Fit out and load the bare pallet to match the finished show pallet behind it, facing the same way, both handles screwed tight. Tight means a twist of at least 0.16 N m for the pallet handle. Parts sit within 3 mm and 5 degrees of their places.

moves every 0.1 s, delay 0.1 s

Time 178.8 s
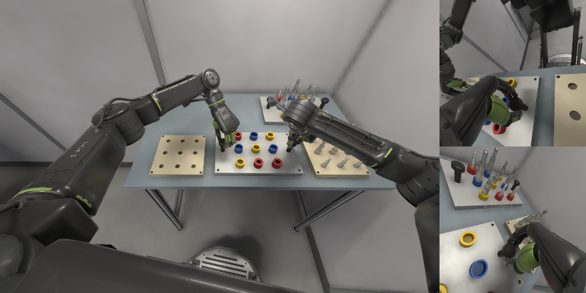C551 R574622349499600500583501556029t513523625i525568625m506566624r490543556l478541551e607576281 L506621352500600500438500578030t516477625i523432626m507433625r490457556l478459551e442572321

R500480498500494500500t502491500i500510500m500512501r500500503l501498503 L498482498500495500500t499508500i500490500m500489500r500503503l501502503
R503474496500490500500t501493500i499508500m500509501r500500504l501498505 L498476498500491500500t499507499i500493500m500491500r500502506l501502505
R507475493500486500500t501496500i499505500r500496505l500499504e517484489 L497476498500487500500t499504500m500495500r500501505l500501504e484490499
R512480490500482500500t501500500i499501500r500498505l500500502 L494482498500483500500r500500503l500501502e479493498
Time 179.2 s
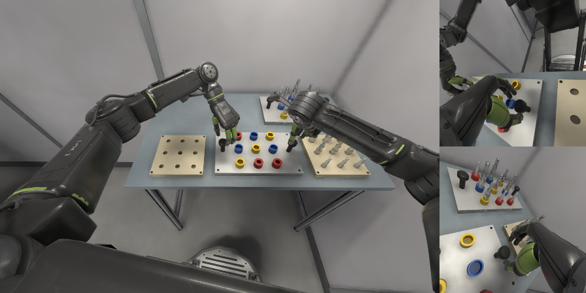C551 R575613348499600500575501567047t515515625i524577626m506577625r490542560l479539555e612571278 L505612351500600500428500570047t515485624i523423626m507423625r490459561l479461555e437568321

R517488487500481500500t500501500r500500503l500500502 L491490498500482500500t500499500r500500502l500500502e475497495
R521495484500481500500t500501500r500501503 L489496497500482500500
R525499482500481500500r500500502 L486499497500481500500r500500502
R527500481500481500500r500499503l500500502 L484499497500481500500r500500502l500500502
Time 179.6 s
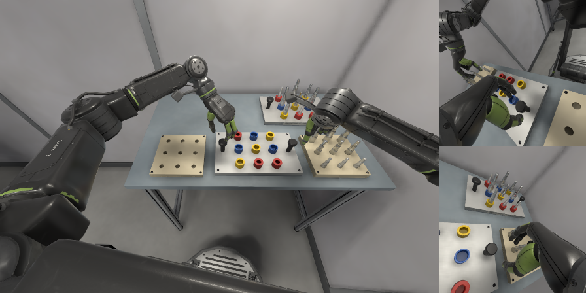C551 R584610342499600500552500585046t515516624i524577626m506577625r490541564l478539557e624568264 L501610351500600500412500547046t515484624i523422626m507423625r490459563l478461557e424568318

R527499480500481500500r500500501 L481499496500482500500
R526500481500481501500r500500501 L479499496500482500500r499500502
R524506482500481501500l501500501 L478499496500482500500l501500501
R521513484500481500500 L478499496500482499500
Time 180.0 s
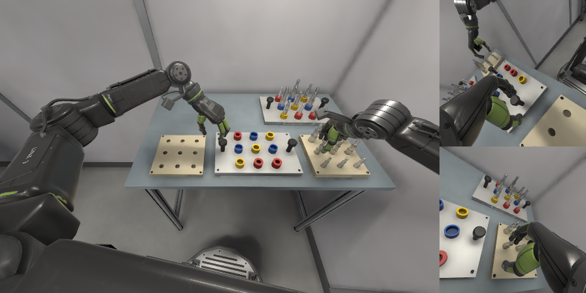C551 R595611335499600500526500597046t515516624i524577626m506577625r490541566l478539559e632566246 L492610350500600500402500521046t515484624i523422626m507423625r490459565l478461559e411568312

R516522488500482500500 L477500496500482499500r500500501
R511528491500483500500 L477500496500482500500e473495482
R507526494500487500500 L477499496500482500500e475493482
R503519497500491500500 L478499497500482500500e477493482
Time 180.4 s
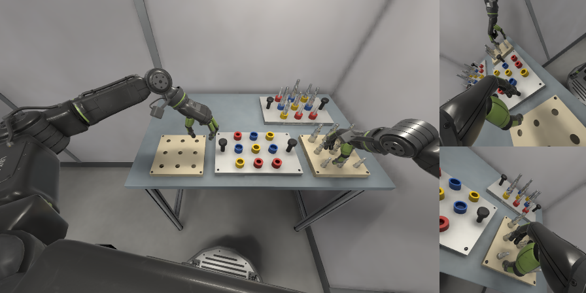C551 R601622331499600500502500600046t515516624i524577626m506577625r490541566l479539559e634567238 L483610349500600500400500494046t515484624i523422626m507423625r490459566l479461559e399566305

R501510498 L478500496500481500500
R500503499501499500500 L477499496500481500500
L477499496500482500500
R499499499500500500500 L478499496500482500500
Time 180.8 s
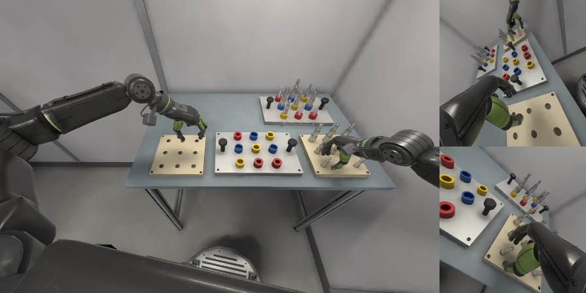C551 R601624330499600500498500600046t515516624i524577626m506577625r490541566l479539559e634567237 L474610348501600500405501469046t515484624i523422626m507423625r490459566l479461559e390564296

L480499496500482500500
L482499497500482500500
L484500497500482500500
L486499497500482500500
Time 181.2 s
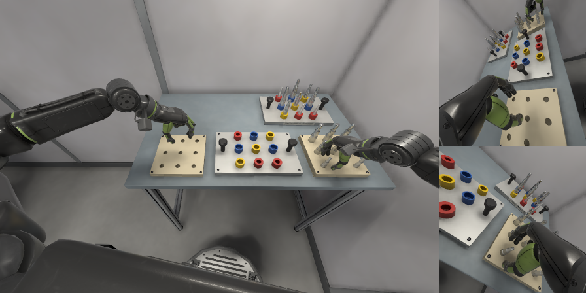C551 R601624331499600500497500600046t515516624i524577626m506577625r490541566l479539559e634567237 L466610347501600501417501444046t515484624i523422626m507423625r490459566l479461559e384563288

L489499497500481500500
L492499498500482500500
L495499499500485500500
L497499499500488500500
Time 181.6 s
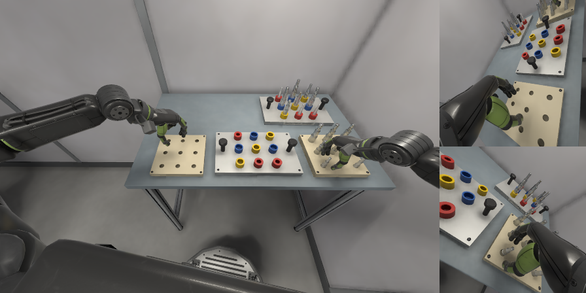C551 R601624331499600500498500600046t515516624i524577626m506577625r490541566l479539559e634567237 L462610346501600501435501424046t515484624i523422626m507423625r490459566l479461559e382562285

L499499499500493500500
hold
L500499499
L500499499500500501500
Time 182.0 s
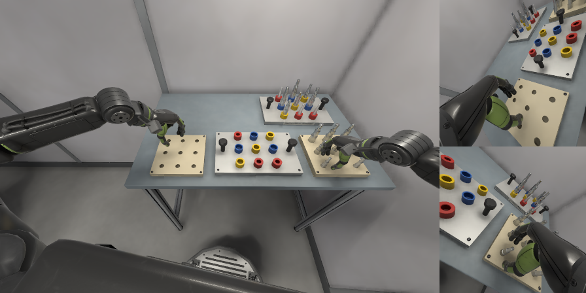C551 R601624331499600500498500600046t515516624i524577626m506577625r490541566l479539559e634567237 L461610346501600501442501419046t515484624i523422626m507423625r490459566l479461559e382562285

hold
L500499499500500500500
Rt500505500i500495500m500495500
R500502499
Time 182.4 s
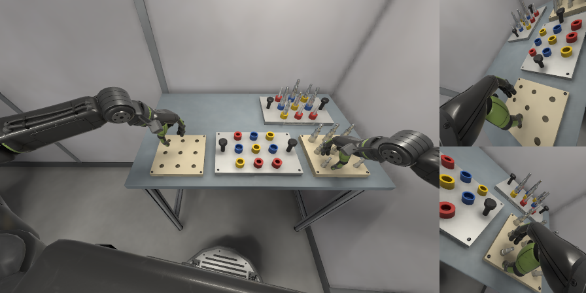C551 R601624331499600500498500600045t515517625i524576626m506576625r490541566l479539559e634567237 L462610346501600501442501419046t515484624i523422626m507423625r490459566l479461559e382562286

R500505500500499500500t500505500i500495500m500495500
R499508500t500505500i500495500m500495500
R499508499t500504500i500495500m500495500
R500506499t500504500i500494500m500495500
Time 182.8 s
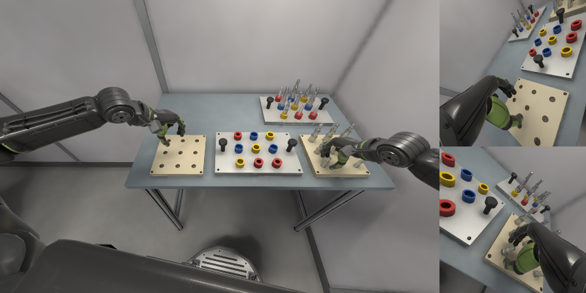C551 R601627331499600500497500600033t515522625i524570626m506570625r490541566l479539559e634568238 L462610346501600501442501419046t515484624i523422626m507423625r490459566l479461559e382562286

R500503499t500505500i500494500m500495500
Rt500505500i500494500m500495500
Rt500505500i500494500m500495500
Rt500505500i500494500m500495500
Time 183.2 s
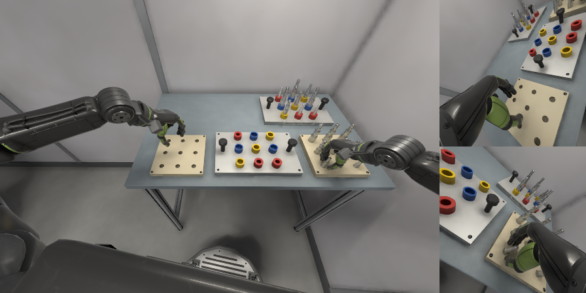C551 R601629331499600500497500600021t515528625i524563626m506564625r490541566l479539559e634569238 L462610346501600501442501419046t515484624i523422626m507423625r490459566l479461559e382562286

Rt500505500i500494500m500495500
Rt500505500i500494500m500495500
Rt500505500i500494500m500495500
Rt500505500i500494500m500495500
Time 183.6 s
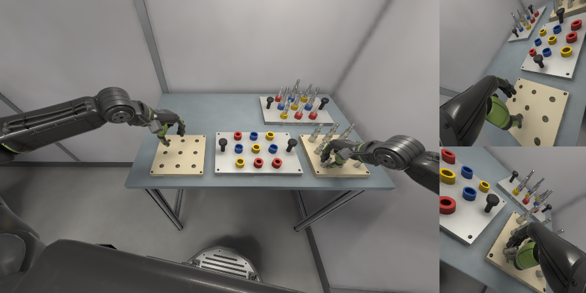C551 R601629331499600500497500600008t515534625i524556626m506557625r490541566l479539559e634569238 L462610346501600501442501419046t515484624i523422626m507423625r490459566l479461559e382562286

Rt500501500i500499499m500495500
Rt500504498i499497498m500499499
Rt501509497i498495498m500498498r500500498l500500499
Ri499496499r500500497l500500497
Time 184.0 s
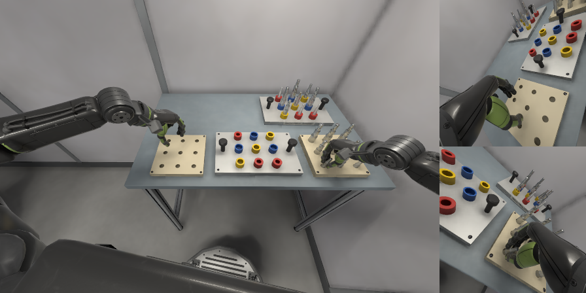C551 R601629331499600500497500600006t515534625i524554625m506555626r490541566l479539559e634569238 L462610346501600501442501419046t515484624i523422626m507423625r490459566l479461559e382562286

Rt500507498
Rr500500497
R500495499i499495498r500500497l501501498
R500489499t501507498m500497498l501501498
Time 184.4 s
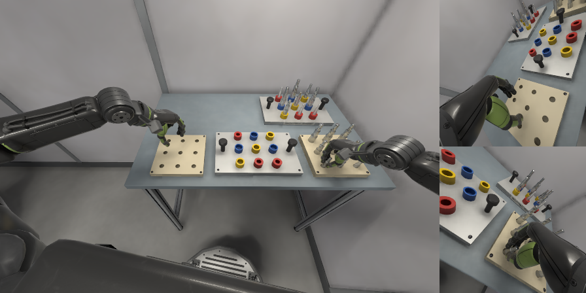C551 R601629331499600500497500600005t515535624i524554626m506556625r490541562l479539556e634568238 L462610346501600501442501419046t515484624i523422626m507423625r490459566l479461559e382562286

R499477499r500500497l500501498
R497465500i499496499r500501498l500501498
R490457504t501508498r500501498
R481457509500499500500t501509498m500496499r500501498l500501498e497489519
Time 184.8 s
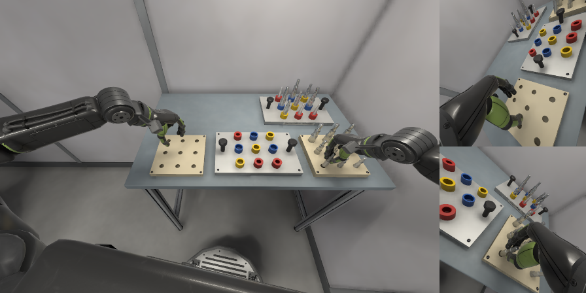C551 R601618331499600500497500600005t515535624i525554626m506556625r490541559l478541553e634566238 L462610346501600501442501419046t515484624i523422626m507423625r490459566l479461559e382562286

R467467515500498500500i498495498r500501498e493495530
R457478520500497500500m500495498e488502539
R451489522500496500500r500501498l500500499e483504545
R450495523500496500500t502509497e480504545
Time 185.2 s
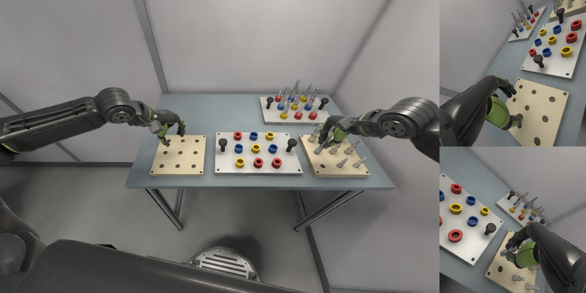C551 R586606339499600500493500600005t515535625i524554626m507556625r490542557l478542552e630565254 L462610346501600501442501419046t515484624i523422626m507423625r490459566l479461559e382562286

R449498522500495500500e477506543
R449498522501495500500e474504542
R450499522501495500500e471501541
R450499522500494500500
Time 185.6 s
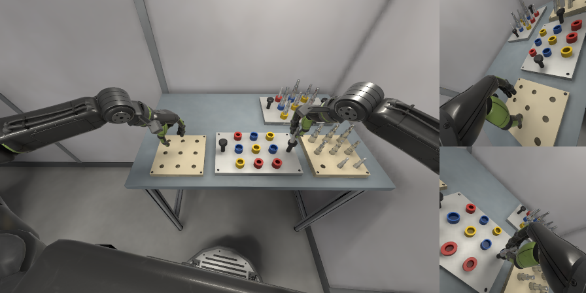C551 R564606349499600500486500599005t515536624i524554626m507556625r490543556l478542551e619566272 L462610346501600501442501419046t515484624i523422626m507423625r490459566l479461559e382562285

R450498523500494500500
R450500522501495500500
R450502522501496500500
R452505522501497500500
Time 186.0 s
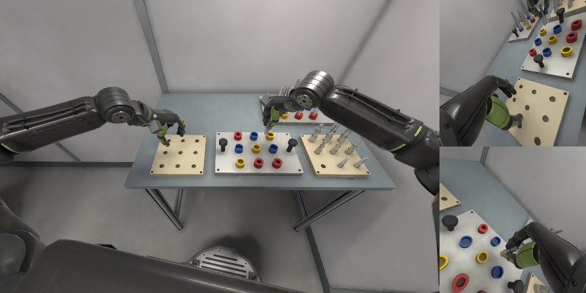C551 R542606359499600499478501598005t515536624i524554626m507556625r490543556l478542551e603567287 L462610346501600501442501419046t515484624i523422626m507423625r490459566l479461559e382562285

R457513519501498500500
R465520515e467507516
R479522509501499501500
R492518504
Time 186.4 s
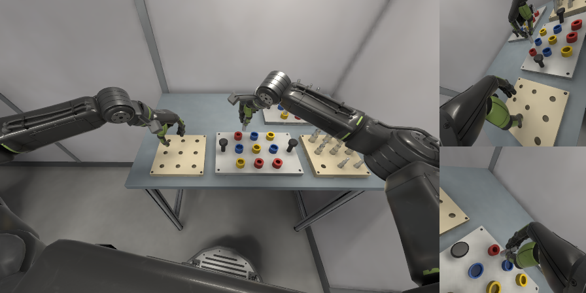C551 R524613367499600499475501597005t515536624i524554626m507556625r490543556l478542551e589570294 L462610346501600501442501419046t515484624i523422626m507423625r490459566l479461559e383562285

R499510500
R501503499
hold
hold
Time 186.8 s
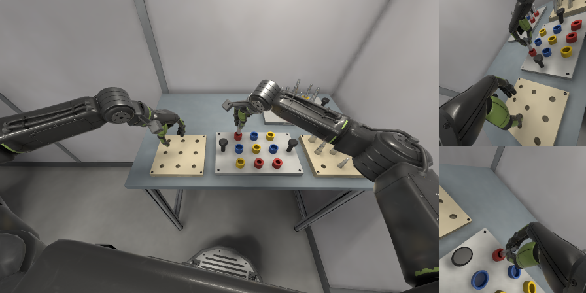C551 R523617368498600500475500597005t515536624i524554626m507556625r490543556l478542551e588572294 L462610346501600501442501419046t515484624i523422626m507423625r490459566l479461559e382562285

hold
hold
hold
R502498498
hold
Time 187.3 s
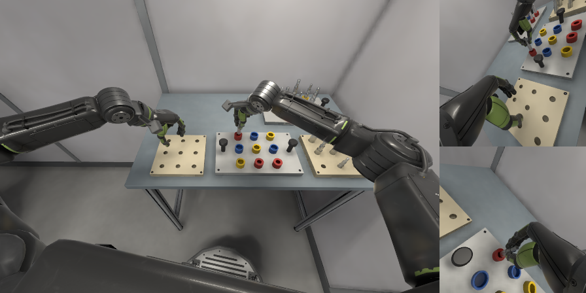C551 R523617368498600500475500597005t515536624i524554626m507556625r490543556l478542551e589572294 L462610346501600501442501419046t515484624i523422626m507423625r490459566l479461559e382562285

hold
hold
R501498499497500502500
R501498500494500504500
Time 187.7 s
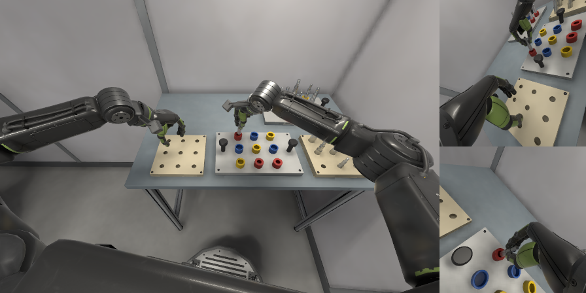C551 R523617368497600498475501597005t515536624i524554626m507556625r490543556l478542551e589572294 L462610346501600501442501419046t515484624i523422626m507423625r490459566l479461559e382562285

R501499500492500506500
R502501500491500506500
R502502500494500505500
R501503499
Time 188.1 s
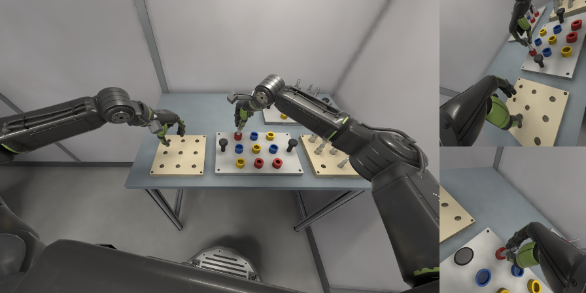C551 R523618368489599487474510596005t515536624i524554626m507556625r490543556l478542551e587573295 L462610346501600501442501419046t515484624i523422626m507423625r490459566l479461559e382562285

R501504499
R501504499500500500500
R501505498
R501507498
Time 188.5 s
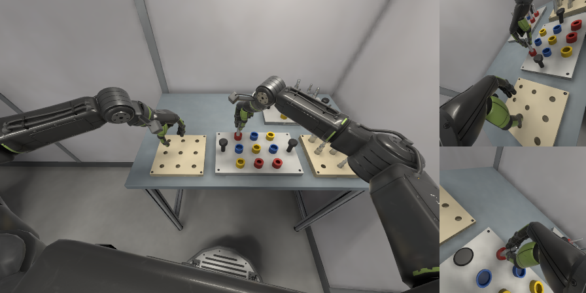C551 R523619369488598487474510596004t516536624i524554626m507555625r490543556l478542551e587573295 L462610346501600501442501419046t515484624i523422626m507423625r490459566l479461559e382562285

R501498499
R501497498
hold
hold
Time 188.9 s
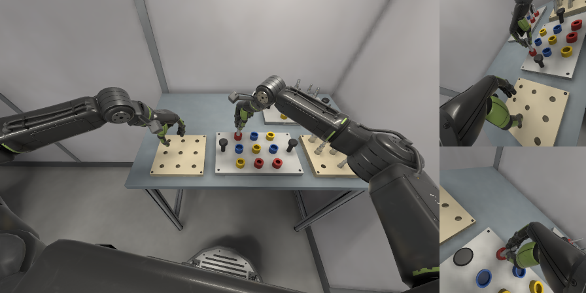C551 R523619368489598486474510596004t516536624i524554626m507555625r490543556l478542551e587573295 L462610346501600501442501419046t515484624i523422626m507423625r490459566l479461559e382562285

hold
hold
R501496498
R501495498
R501495499
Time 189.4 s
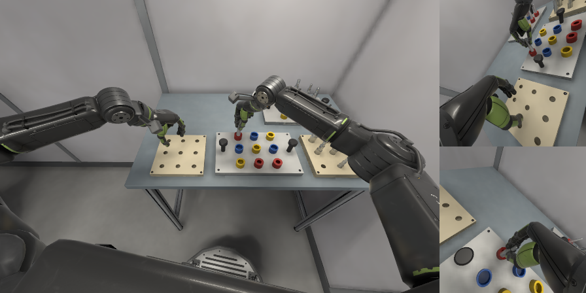C551 R523618368489598487474510596004t516536624i524554626m507555625r490543556l478542551e587573295 L462610346501600501442501419046t515484624i523422626m507423625r490459566l479461559e382562285

R501496499
hold
hold
hold
R501498498502500499500
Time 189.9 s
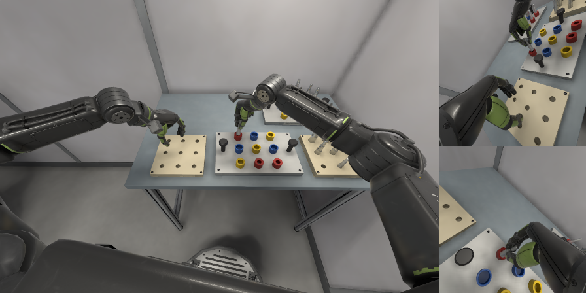C551 R523617368489598487474510596004t516536624i524554626m507555625r490543556l478542551e587573295 L462610346501600501442501419046t515484624i523422626m507423625r490459566l479461559e382562285

R501498498506500498500
R500499497509500498500
R500501497510500498500
R500502497507500498500
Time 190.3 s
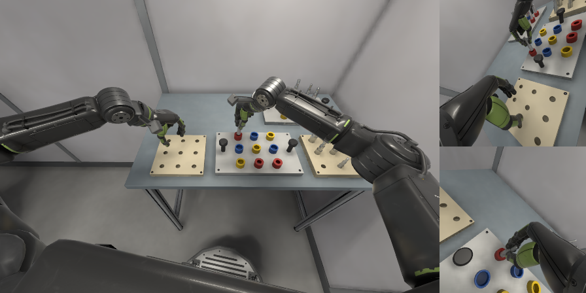C551 R523618368492600498474500597004t516536624i524554626m507555625r490543556l478542551e590574293 L462610346501600501442501419046t515484624i523422626m507423625r490459566l479461559e382562285

R500503498503500499500
R500503499
R501503499
R501503499
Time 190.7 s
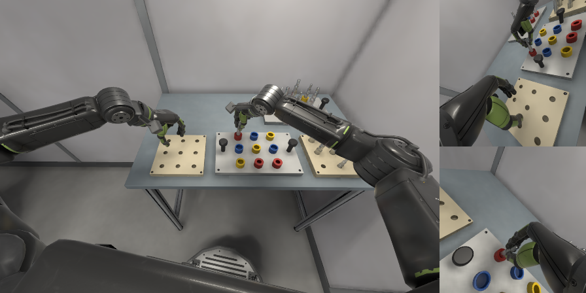C551 R523619368493600501474498597004t516536624i524554626m507555625r490543556l478542551e590575293 L462610346501600501442501419046t515484624i523422626m507423625r490459566l479461559e382562285

R501504498t500509497i499496498
R501504498
R501503499
R501503499
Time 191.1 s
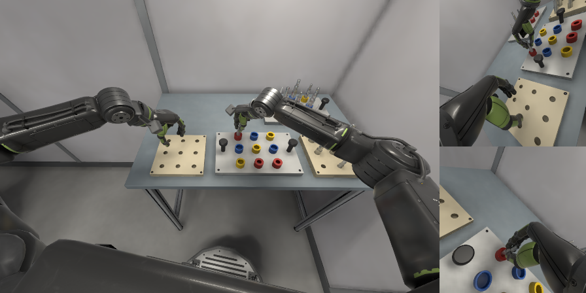C551 R523621368493600500474498597004t516536624i524555625m507555625r490543556l478542551e590576293 L462610346501600501442501419046t515484624i523422626m507423625r490459566l479461559e382562285

R500503499
R501503499501500500500
R501503499
R501503498
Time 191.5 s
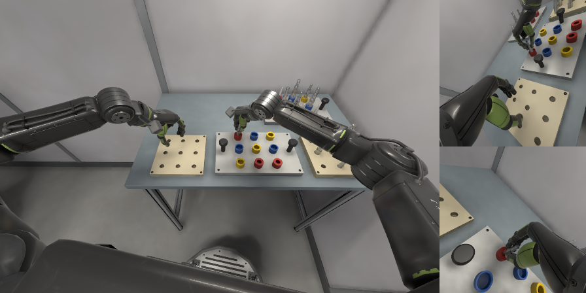C551 R523623368493600501474497597004t516536624i524555625m507555625r490543556l478542551e590577292 L462610346501600501442501419046t515484624i523422626m507423625r490459566l479461559e382562285

hold
hold
hold
R501500499t500504499i499498500m500498500
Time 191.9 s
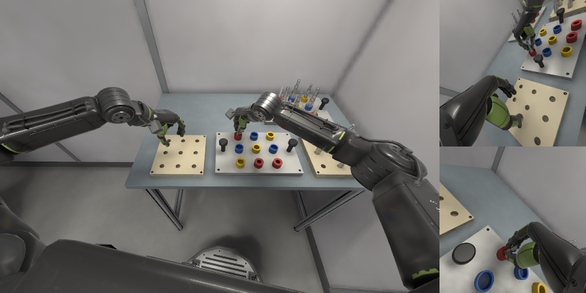C551 R523624368493600501474497597004t516536624i524555625m507555625r490543556l478542551e590578292 L462610346501600501442501419046t515484624i523422626m507423625r490459566l479461559e382562285

R501499499t500500501i500501500m500500501
R501496499t500498500i500502500m500502500
R501492499t500496499i500504499m500504499
R501482499t500492499i501512500m500510499r500499502l500499501
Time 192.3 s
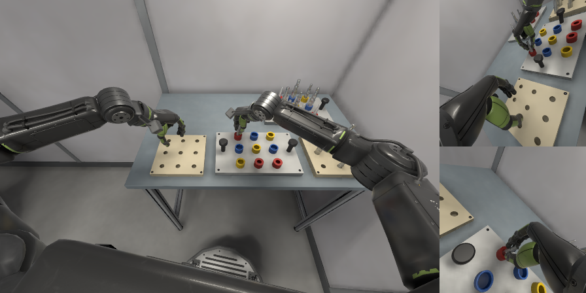C551 R523623368493600501474497597009t516533624i524557626m507557625r490543556l478542551e590577292 L462610346501600501442501419046t515484624i523422626m507423625r490459566l479461559e382562285

R502472499t500492500i500510500r500497503l500500503
R505467497t499496500m500506501r500498506l500499503e504482503
R510469494i499501500r500499504l501498506e510483499
R523477490500499500500r500500503e519488493
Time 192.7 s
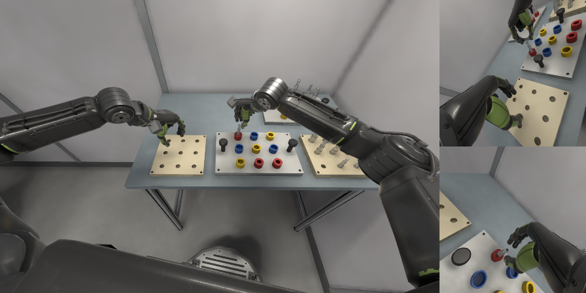C551 R526609367493600502474497597024t515527624i524567626m507566625r490540562l478540556e593571293 L462610346501600501442501419046t515484624i523422626m507423625r490459566l479461559e382562285

R535487485r500500502l500500503
R544495482499498500500r500500502l500500502
R548498480499497499500r500500502
R549499480500497499500r500500502
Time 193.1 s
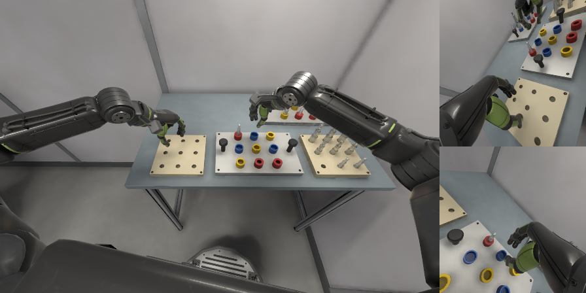C551 R543607360494600501472497596024t515527624i524566626m507566625r490540564l478539559e607570283 L462610346501600501442501419046t515484624i523422626m507423625r490459566l479461559e382562285

R549500480500497499500r500500502
R549499480499496499500e531495468
R549499479499496499500
R549499480500496499500
